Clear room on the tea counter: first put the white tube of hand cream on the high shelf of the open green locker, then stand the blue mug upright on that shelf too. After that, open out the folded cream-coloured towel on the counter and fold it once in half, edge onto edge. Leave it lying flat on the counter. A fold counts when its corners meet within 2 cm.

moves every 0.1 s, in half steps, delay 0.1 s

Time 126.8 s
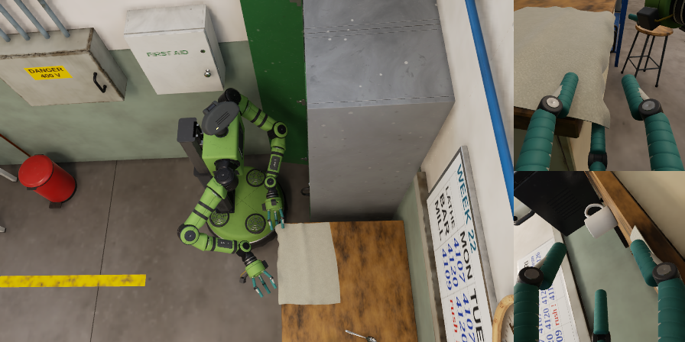C566 R449999324549510413495599509070e364984384 L461999403512514402415450483050e466999527

hold
hold
R508516494500502500504
R517532485499504501510 L500500500499502499500
R526550478 L499498501499504499500
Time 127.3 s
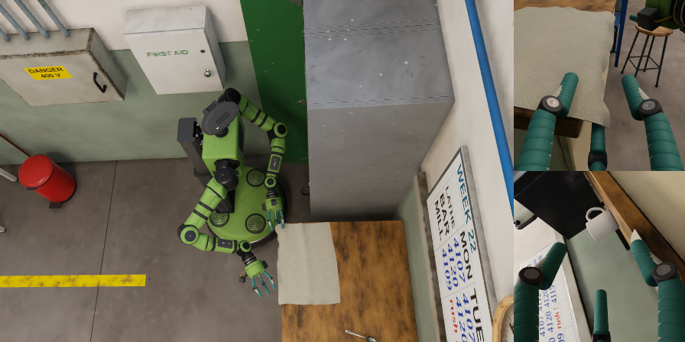C566 R449999324548510413495599509070e364985384 L461999403512514402415450483050e466999527

R533556474500504503500 L501500501499506499500
R533550474501504501500 L500498503
R531536477e559502467
R526524478500502500500e591452448 L499498501500504500500
R529526484e617430440 L499500501
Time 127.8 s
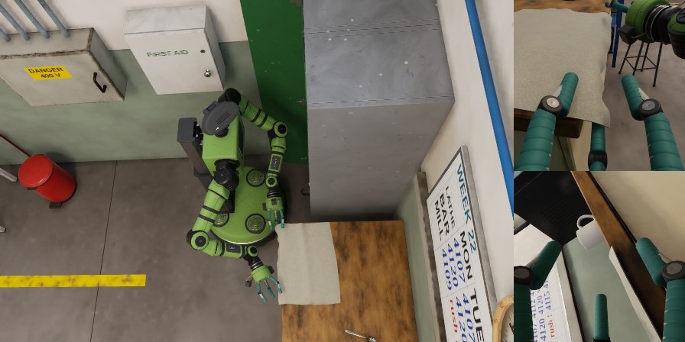C566 R455999319545510411495599509080e374989379 L461999403509513401414451485050e467999528

R535530486e632438446 L499500501499504499500
R534536491e615464463 L501500501497504500500
R524534495e590484478 L500500503497506500500
R511528497 L500498503
hold
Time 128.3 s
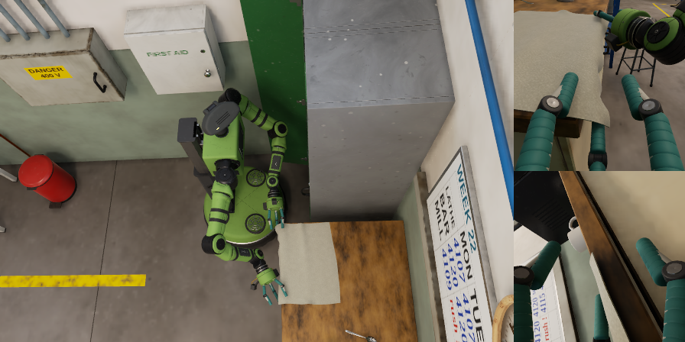C566 R460999317545510411495599509080e395980370 L461999403506512401414451489050e466999528

R500508500500500500488
R493502499501500501500e501494499
R489500497503500503479e492492500
R484500493e489490500
R484498493503502506487 L500502497500500500490
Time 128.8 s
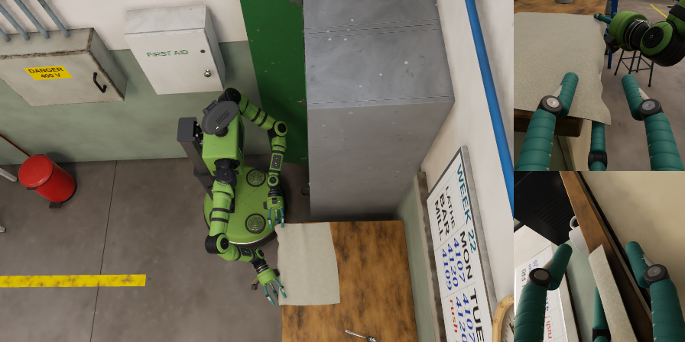C566 R460999317546509411497600508056e399979369 L461999404505512401414451490050e466999529

R487492493
R490486496502500504478 L500502497500500500474
R497478497e475486503
R499478499501500501464e482484502 L500500497500500500471
R500482500e490486502
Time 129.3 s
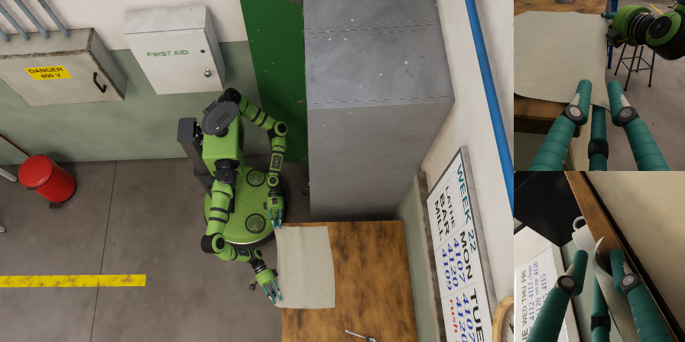C566 R458999316545510411496600509024e395977370 L461999404505512401414451490017e466999529

R499490499e494490500
hold
hold
hold
hold
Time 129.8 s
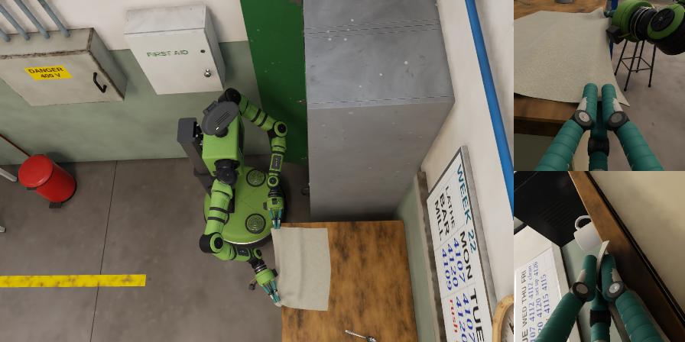C566 R458999316545511411495599509006e393975370 L461999403505512401414450490006e466999529

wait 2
R493494502499500507500 L492494503502500507500
R482486502495500514500 L482486505502500516500
R470476502491498524500 L470476508502500527500
R462468502487498531500 L462468508502498538500
R459462502484498537500 L456462508503498544500
